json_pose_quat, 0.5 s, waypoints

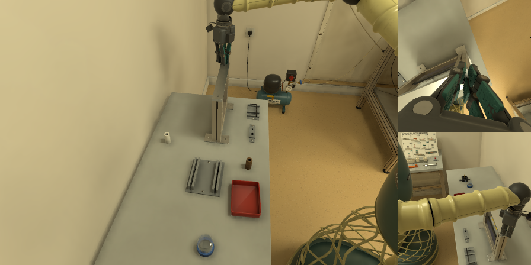R 813 -457 259, 0 0 -100, -50 -86 0, 8. Base. Camera 530 511 799, 28 -65 -71, -93 -36 -3
{"arm": {"position": [0.813, -0.457, 0.259], "rotation": [0.001, -0.965, 0.261, 0.000], "gripper": 0.008}, "base": [0.000, 0.000, 0.000]}

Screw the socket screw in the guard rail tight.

{"arm": {"position": [0.799, -0.463, 0.259], "rotation": [0.000, -0.720, 0.694, 0.000], "gripper": 0.000}, "base": [0.001, 0.000, 0.000]}
